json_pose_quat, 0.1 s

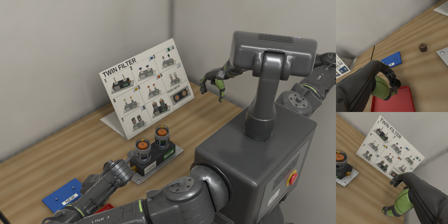R 406 -361 1023, 1 0 -100, 100 -2 1, 67, tips 15 6 125, 24 88 126, 6 88 125, -10 40 66, -21 39 59. L 426 203 887, 2 0 -100, -96 -27 -2, 21, tips 15 -29 124, 23 -65 125, 6 -65 125, -10 -43 56, -22 -42 51. Base. Camera -261 610 1862, 53 -57 -62, -73 -69 1
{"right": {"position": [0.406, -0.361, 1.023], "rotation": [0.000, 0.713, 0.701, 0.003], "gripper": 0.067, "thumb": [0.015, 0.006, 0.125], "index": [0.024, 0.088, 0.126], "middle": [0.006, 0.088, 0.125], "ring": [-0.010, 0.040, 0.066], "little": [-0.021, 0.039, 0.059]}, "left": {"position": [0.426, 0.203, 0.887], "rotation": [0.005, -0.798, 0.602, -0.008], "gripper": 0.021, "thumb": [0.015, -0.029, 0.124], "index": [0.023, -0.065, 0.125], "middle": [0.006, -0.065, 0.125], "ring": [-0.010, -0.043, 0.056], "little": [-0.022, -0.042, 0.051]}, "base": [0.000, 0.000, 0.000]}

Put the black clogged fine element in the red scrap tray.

{"right": {"middle": [0.006, 0.089, 0.125], "little": [-0.020, 0.039, 0.059]}, "left": {"position": [0.383, 0.227, 0.887], "rotation": [0.001, -0.811, 0.584, -0.007], "gripper": 0.006, "thumb": [0.016, -0.041, 0.121], "index": [0.022, -0.058, 0.123], "middle": [0.006, -0.059, 0.123], "ring": [-0.010, -0.043, 0.055], "little": [-0.021, -0.041, 0.052]}}
